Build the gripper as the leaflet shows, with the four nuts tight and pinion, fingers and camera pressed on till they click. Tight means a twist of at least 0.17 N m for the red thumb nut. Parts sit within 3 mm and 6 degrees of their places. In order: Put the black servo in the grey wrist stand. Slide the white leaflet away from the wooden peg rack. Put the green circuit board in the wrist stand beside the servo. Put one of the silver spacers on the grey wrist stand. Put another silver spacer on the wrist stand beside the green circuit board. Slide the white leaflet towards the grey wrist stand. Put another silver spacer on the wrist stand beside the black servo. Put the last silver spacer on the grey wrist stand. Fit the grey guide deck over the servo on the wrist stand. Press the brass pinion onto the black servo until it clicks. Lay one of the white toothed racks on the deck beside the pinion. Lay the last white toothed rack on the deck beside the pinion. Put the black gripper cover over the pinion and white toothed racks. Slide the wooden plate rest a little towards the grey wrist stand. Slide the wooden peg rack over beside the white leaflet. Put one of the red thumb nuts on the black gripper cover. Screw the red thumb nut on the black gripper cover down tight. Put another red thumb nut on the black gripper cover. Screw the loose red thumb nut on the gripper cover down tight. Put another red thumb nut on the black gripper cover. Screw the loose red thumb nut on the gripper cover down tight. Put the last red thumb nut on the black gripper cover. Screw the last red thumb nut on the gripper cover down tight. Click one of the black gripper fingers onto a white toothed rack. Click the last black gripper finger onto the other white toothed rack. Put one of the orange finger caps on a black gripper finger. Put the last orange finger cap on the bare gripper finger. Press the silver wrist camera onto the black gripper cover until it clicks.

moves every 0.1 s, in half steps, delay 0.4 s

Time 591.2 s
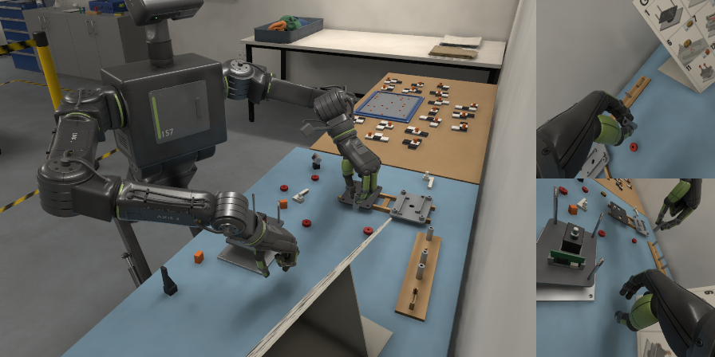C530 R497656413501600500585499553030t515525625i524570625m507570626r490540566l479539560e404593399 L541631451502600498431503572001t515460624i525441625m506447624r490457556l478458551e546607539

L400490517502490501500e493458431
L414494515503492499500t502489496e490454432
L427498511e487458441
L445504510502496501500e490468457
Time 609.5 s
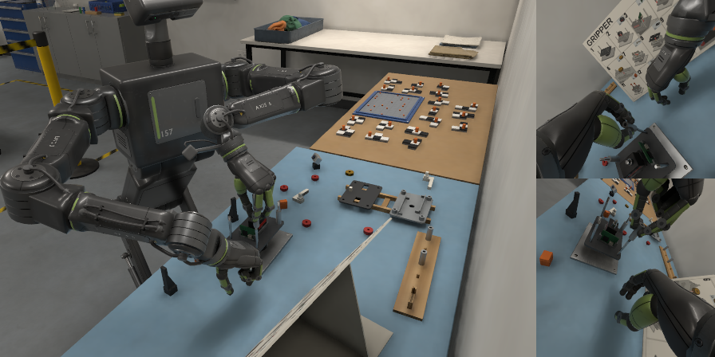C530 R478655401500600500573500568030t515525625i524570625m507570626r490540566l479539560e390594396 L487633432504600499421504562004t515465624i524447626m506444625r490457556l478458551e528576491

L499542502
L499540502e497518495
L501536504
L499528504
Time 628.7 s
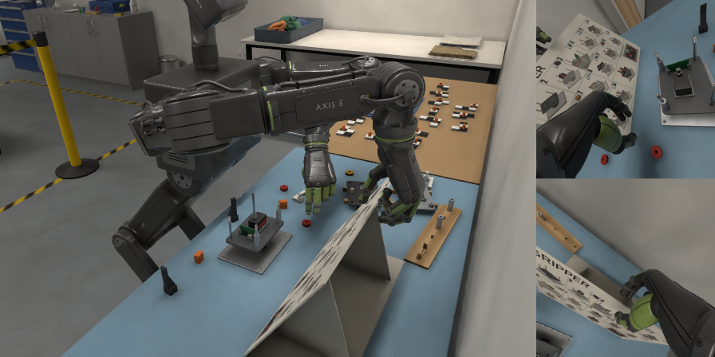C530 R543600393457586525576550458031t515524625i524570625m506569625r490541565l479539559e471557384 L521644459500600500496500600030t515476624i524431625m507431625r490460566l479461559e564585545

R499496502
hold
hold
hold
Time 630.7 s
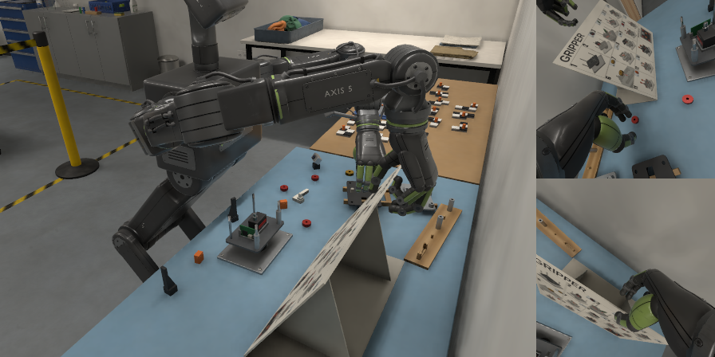C530 R546595392457586525576550458031t515524625i524570625m506569625r490540566l479539559e473555386 L561639477500600499503501600027t515474625i524432626m507432626r490460566l479461560e558581575

L540522406501506498500e518514395
L527524402499506497500e511520390
L515526406499504497500
L508524414499504497500
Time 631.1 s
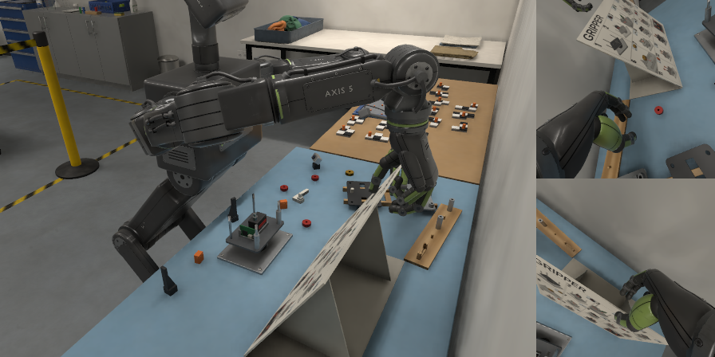C530 R546595392456586525576550458031t515524625i524570625m506569625r490540566l479539559e473555386 L580640468499600500508500600027t515474625i524432626m507432626r490460566l479461560e563584560

L504520428
L500516441501502498500
L499512458
L497508470
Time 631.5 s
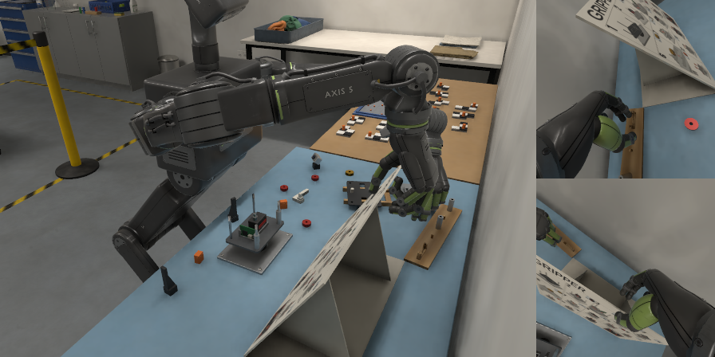C530 R546596392457586525576550458031t515524625i524570625m506569625r490540566l479539559e473555386 L586646447499600500512500599027t515474625i524432626m507432626r490460566l479461560e564589537

L498506480
L498502487
L499500491
L498500493
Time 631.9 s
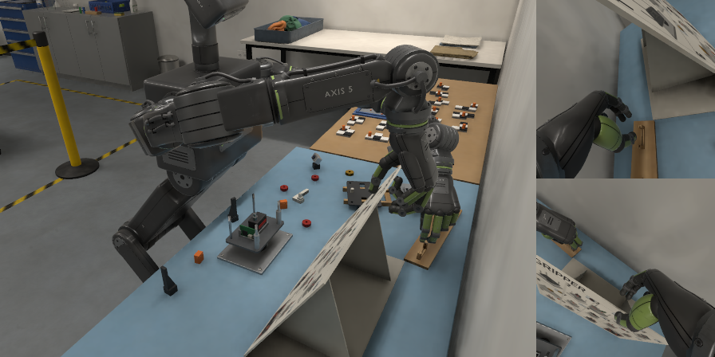C530 R546595392457586525576550458031t515524625i524570625m506569625r490540566l479539559e473555386 L587649435500600500513500599027t515474625i524432626m507432626r490460566l479461560e562592525

L499500497
hold
hold
hold
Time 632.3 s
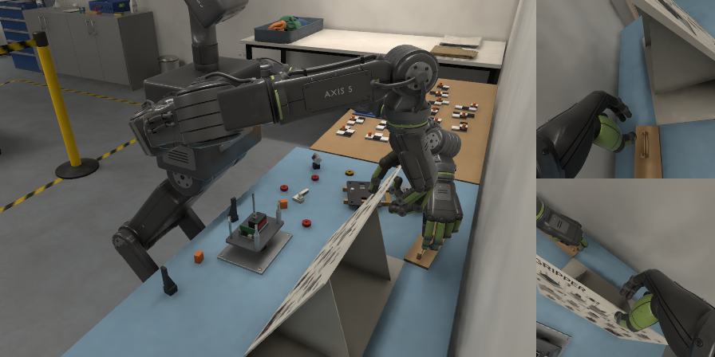C530 R546595392457586525576550458031t515524625i524570625m506569625r490540566l479539559e473555386 L587650432500600500513500599027t515474625i524432626m507432626r490460566l479461560e561593522

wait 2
L495504509
L493512517
L494522513498500499500
L496528505e499512497
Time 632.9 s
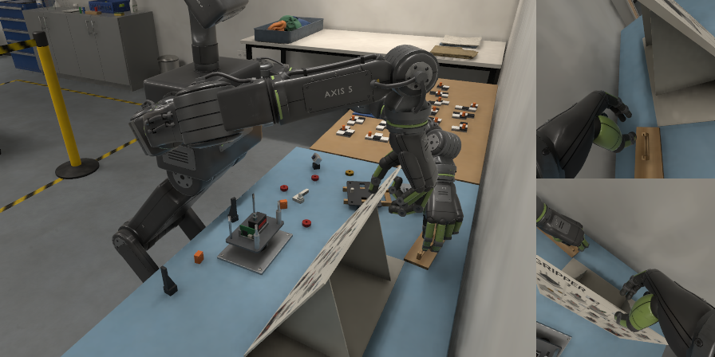C530 R546595392457586525576550458031t515524625i524570625m506569625r490540566l479539559e473555386 L587651431500600500513500599027t515474625i524432626m507432626r490460566l479461560e561593522

L497530501
L499526502
L499516502
hold
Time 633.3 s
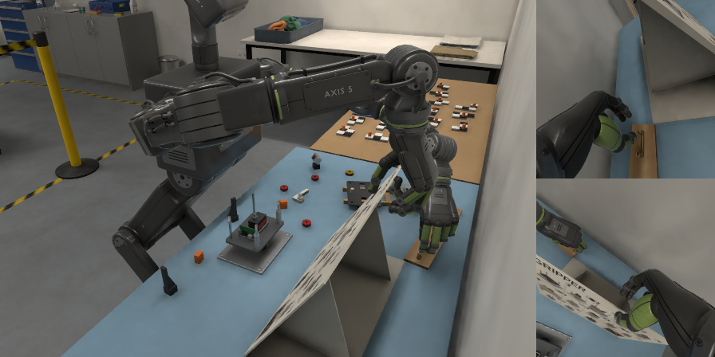C530 R546596392457586525576550458031t515524625i524570625m506569625r490540566l479539559e473555386 L586656433500600499513500599027t515474625i524432626m507432626r490460566l479461560e561595524

hold
Lt500494500i500506500m500506500
hold
Li500506500m500506500
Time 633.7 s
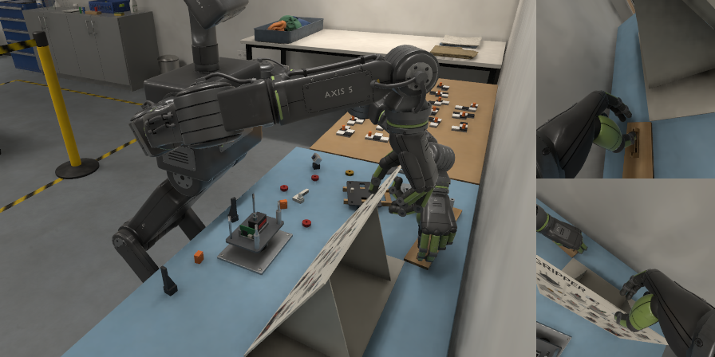C530 R546595392457586525576550458031t515524625i524570625m506569625r490540566l479539559e473555386 L586660433500600499513500599027t515474625i524432626m507432626r490460566l479461560e561597524

Lt500495500i500506500m500506500
Lt500495500i500506500m500506500
Lt500495500i500506500m500506500
Lt500495500i500507500m500506500
Lt500495500i500507500m500506500
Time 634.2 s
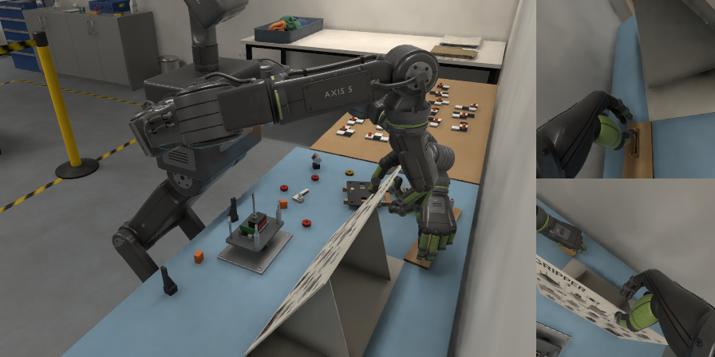C530 R546595392457586525576550458031t515524625i524570625m506569625r490540566l479539559e473555386 L586660433500600499513500599015t515469625i524438626m507438626r490460566l479461560e561597524

Lt500495500
Lt500495500m500503499
Lt500496498i499504498m500502498l500500499
Lt501490496i499507497m499506497r500500498l500500498
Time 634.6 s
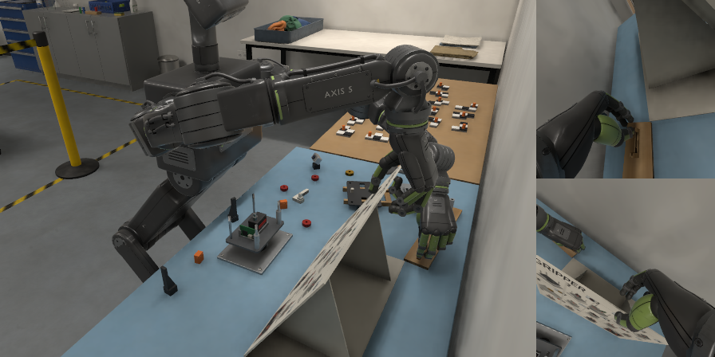C530 R546595392457586525576550458031t515524625i524570625m506569625r490540566l479539559e473555386 L586660433500600499513500599002t515463625i524445626m507446626r490460566l479461560e561597524

Lt501492497i499505498m499504498r500500497l501500497
R497496503500498500500 L497494501t500496499i499501500m500502500
R486492512499494497500 L497480501i499501500m500501500r500500497l501499497
R472490523497490495500e472488489 L498466506r500500497
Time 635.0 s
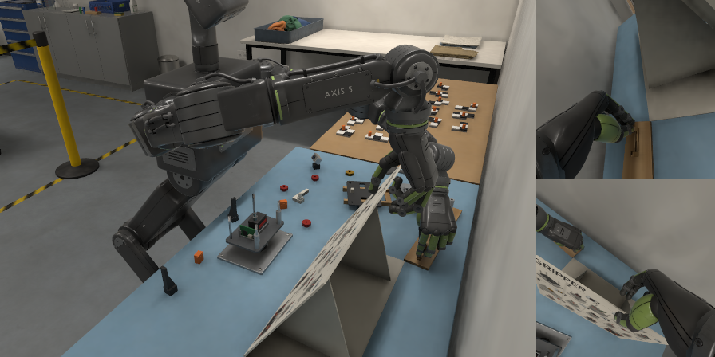C530 R546595392457586525576550458031t515524625i524570625m506569625r490540566l479539559e473555386 L586660433500600499513500599000t515459625i524450625m507449625r490460566l478461559e561597524

R456490532496480492500 L504460522500502500500r500499498l500499498
R448492540495470490500 L507460544500504500500
R447498542496462486500 L507460569500508500500
R452508539497458484500 L503460589500514500500
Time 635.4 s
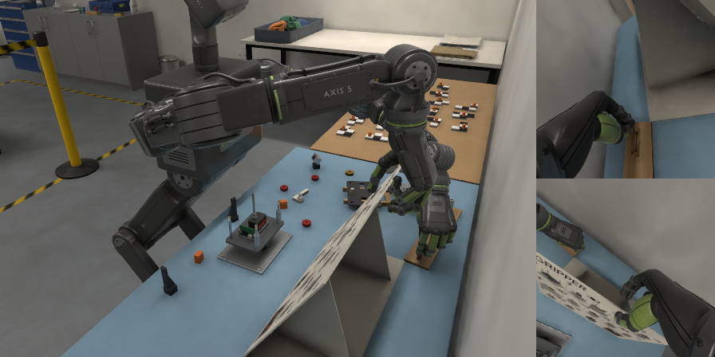C530 R544595393457587523577549460031t515524625i524570625m506569625r490540566l479539559e469554385 L586657433500600499513501599000t515459624i524450626m506450625r490460562l479460556e561595524

R453516537497458482500 L488458597500518500500e507480590
R453524537499458483500 L470460595499522502500e504476587
R451534535501458484500e446530477 L451462589499526502500
R452544533501458484500 L434466582501528503500
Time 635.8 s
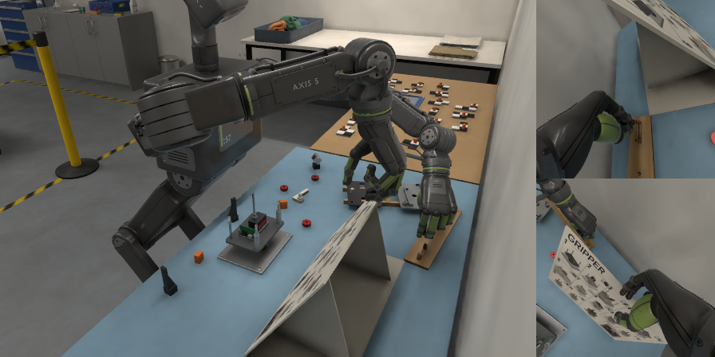C530 R533595401461592510589540479031t515524625i524570625m506569625r490540566l479539559e457555379 L587649444501600499518500598000t515459624i524450626m506450625r491459561l479460555e564591538

R457544530503456482500 L425462571500528500500
R460554527505456485500 L417474564499526502500
R464550522507458483500 L409474555499526502500
R466550521509458484500 L405476550501524503500
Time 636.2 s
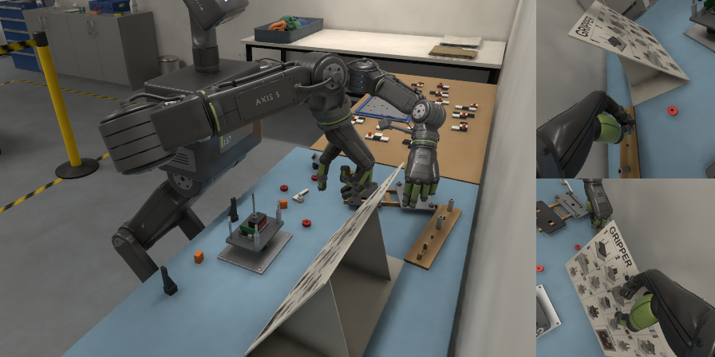C530 R523601408473596497596528509031t515524625i524570625m506569625r490540566l479539559e445561373 L579640464501600498535501594000t515459624i524450626m506450625r491459561l479460555e563586558

R471548518509460486500 L402478545501524503500
R476544516509462486500 L399480540499524502500e488492532
R479540514508468488500 L399482535499522502500e490490524
R480538510507474492500 L398484531501522503500e494492511
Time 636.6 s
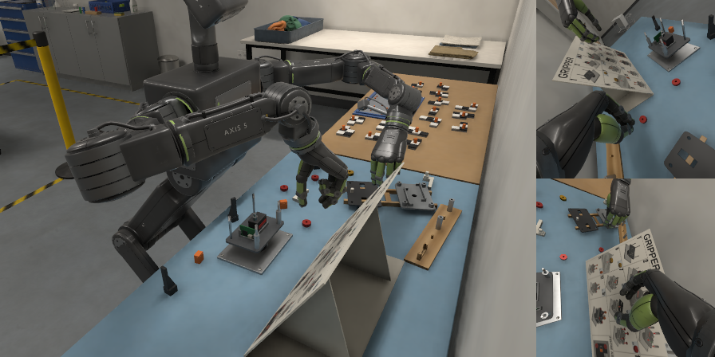C530 R516613413487599494590515541031t515524625i524570625m506569625r490540566l479539559e434572369 L561634477500600498552502585000t515459624i524450626m506450625r491459561l479460555e560585571

R484534510506480495500 L395484526501524503500e499494502
R487530508503486497500 L393486521499526502500e504492489
R489520507503492497500 L393486513499526502500e510488474
R492514506503496499500 L394488504499526502500e516488450
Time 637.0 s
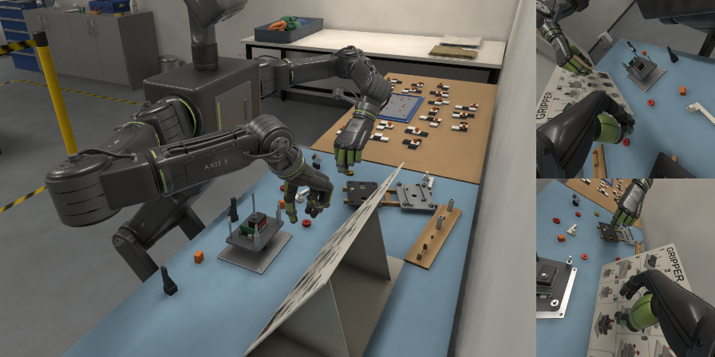C530 R511623417498600497577503564031t515524625i524570625m506569625r490540566l479539559e427579369 L539630485500600497566502575000t515459624i524450626m506450625r491459561l479460555e558583576

R494508505 L394492490499526502500e522484425
R495506503500498500500 L396494478499526502500
L405498462499524502500
L416502446499520502500
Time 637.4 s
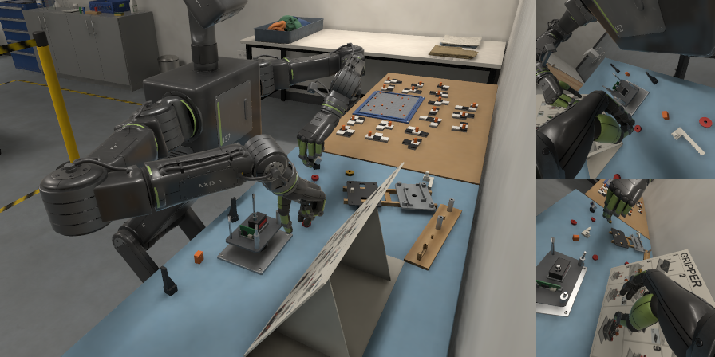C530 R509629418500600500571500571031t515524625i524570625m506569625r490540566l479539559e425581369 L516628488499600498579502561000t515459624i524450626m506450625r491459561l479460555e560581571

L436506442499514502500
L454508446499510502500e492498405
L470506455497506501500e490498432
L481504467497504501500e492504453
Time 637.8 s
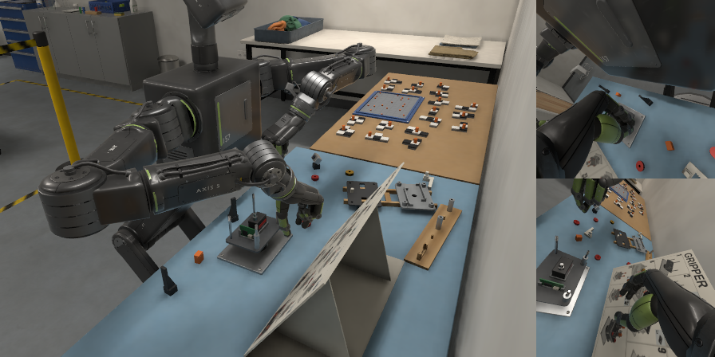C530 R508631418500600500570500572031t515524625i524570625m506569625r490540566l479539559e425582369 L494627481498600498589503545000t515459624i524450626m506450625r491459561l479460555e564578545

L489504476e493502468
L493506483e495504477
L496504492
L497504501
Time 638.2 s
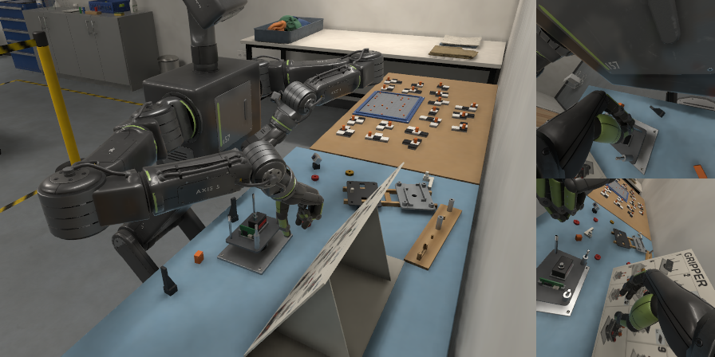C530 R508631418500600500570499572031t515524625i524570625m506569625r490540566l479539559e425582369 L485629469497600498592503538000t515459624i524450626m506450625r491459561l479460555e562578529

hold
hold
hold
hold
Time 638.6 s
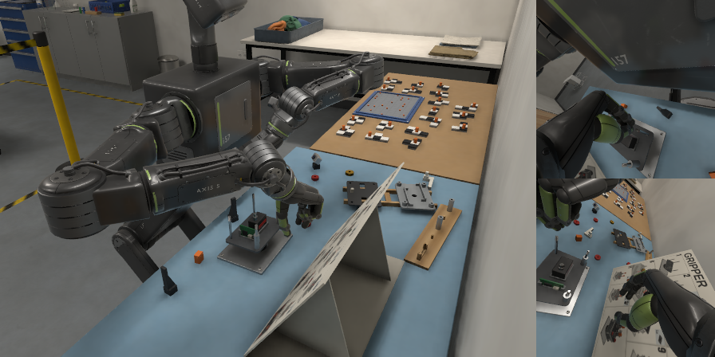C530 R508630418500600500570499572031t515524625i524570625m506569625r490540566l479539559e425582369 L484630465496600498592504538000t515459624i524450626m506450625r491459561l479460555e562578526

hold
R501498503
hold
L499498502500502500500
hold
R499498504
hold
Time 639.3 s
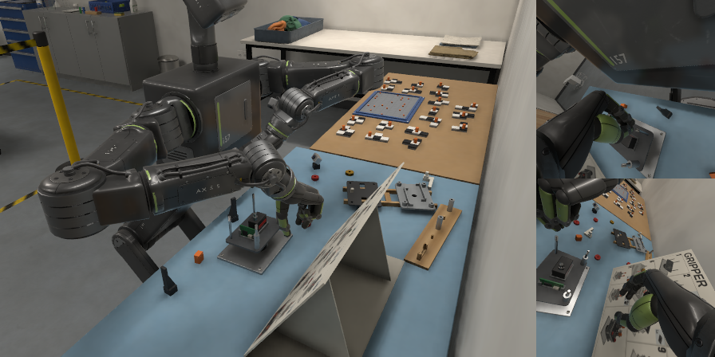C530 R508631418500600500570499572031t515524625i524570625m506569625r490540566l479539559e425582369 L484630466496600498592504538000t515459624i524450626m506450625r491459561l479460555e562578526

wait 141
L516496503500498500500
L535494503500496500500t500501500i500497500m500497500r499500501l500500501
L558490503500492500500t500509500i500494499m500489500r499500502l500500502
L577488503501486498500t500514500i501483501m500484500r499499503l500500503
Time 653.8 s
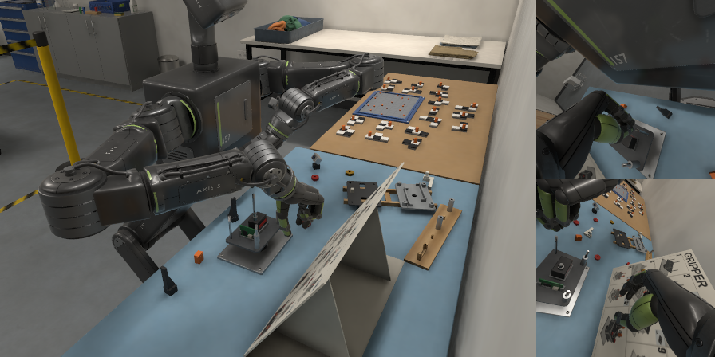C530 R508631418500600500570499572031t515524625i524570625m506569625r490540566l479539559e425582369 L484630466496600498593504537000t515459624i524450626m506450625r491459561l479460555e562579526

L592488502501478498500t500514500i500483501m500485500r500500502l500500502e508500568
L599488500501472498500i500488500r500500502l500500502e505496571
L602490501501468498500e501496570
L604494501501464498500r500500502l500501501e497500562
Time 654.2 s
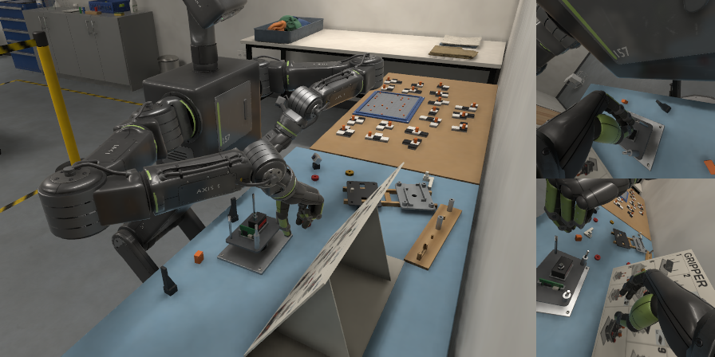C530 R508631418500600500570499572031t515524625i524570625m506569625r490540566l479539559e425582369 L494629466496600498591504542002t515463624i524447625m506444625r490459562l479460556e564580535

L604496501501464498500r500501501e497500558
L604500503501464498500r500501501e495504549
L604504501501466498500l501501501e495502536
L602508501501468498500e495502528
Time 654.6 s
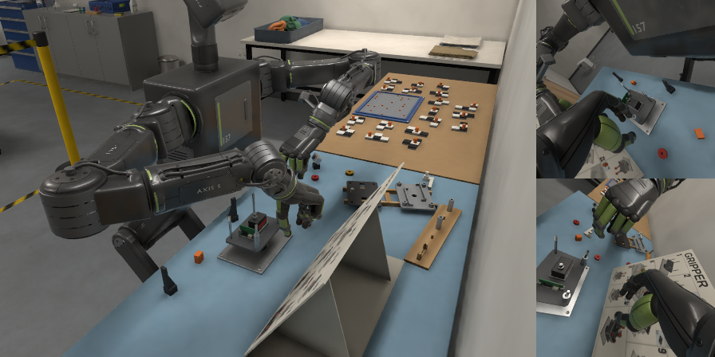C530 R509631418500600500570499572031t515524625i524570625m506569625r490540566l479539559e425582369 L516627466498600498579503561027t515474624i524433625m506432625r490459565l478460558e564580551

L602508501501470498500
L602512501501470498500
L601516500501470498500
L601520500501468498500
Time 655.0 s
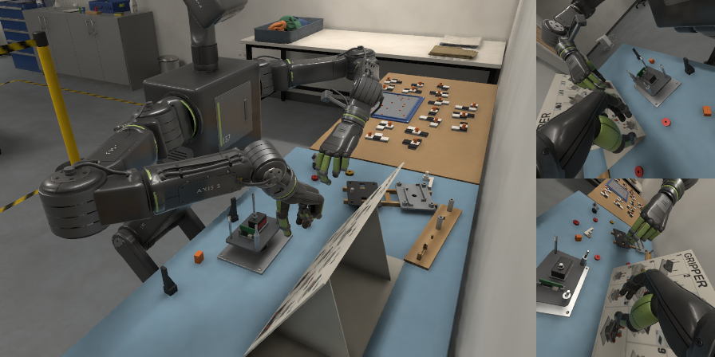C530 R509631418500600500570499572031t515524625i524570625m506569625r490540566l479539559e425582369 L539628466499600498560502580027t515475624i524432625m506432625r490460566l478461559e563581559

L601526500501466498500e501506498
L598528502501466498500e502506494
L596532501501464498500e504512489
L594536500501464498500e505514483
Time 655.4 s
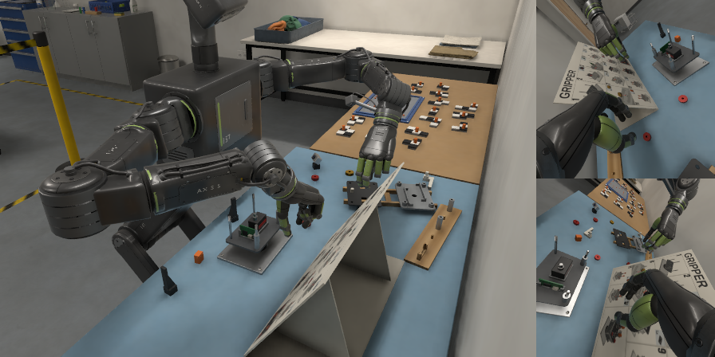C530 R509631418500600500570500572031t515524625i524570625m506569625r490540566l479539559e425582369 L562631466499600499540502592027t515475624i524432625m506432625r490460566l479461560e562584561

L588538500501470498500e505514477
L580536500501474498500
L563530499501482498500
L551526499499488497500
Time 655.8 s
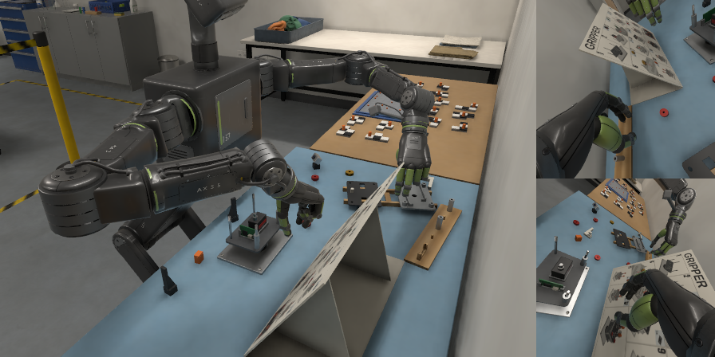C530 R509631418500600500570500572031t515524625i524570625m506569625r490540566l479539559e425581369 L584638467500600499514501599027t515475624i524432625m506432625r490460566l479461560e563586559

L538520499499492497500
L527514500
L516510501500498500500
L512506502500498500500
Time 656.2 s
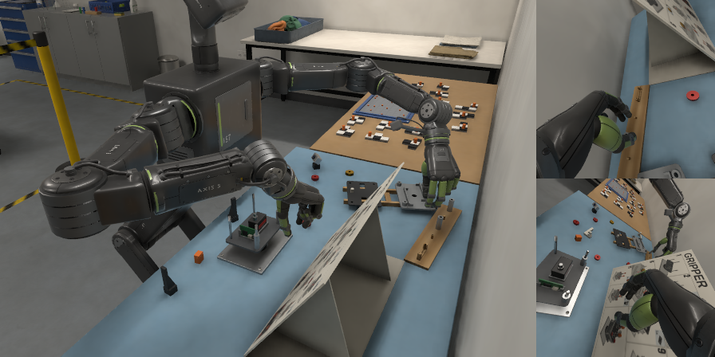C530 R509630418500600500570499572031t515524625i524570625m506569625r490540566l479539559e425582369 L601646467500600500497500600027t515475624i524432625m506432625r490460566l479461560e564590553

L508502500
L506502502
hold
hold
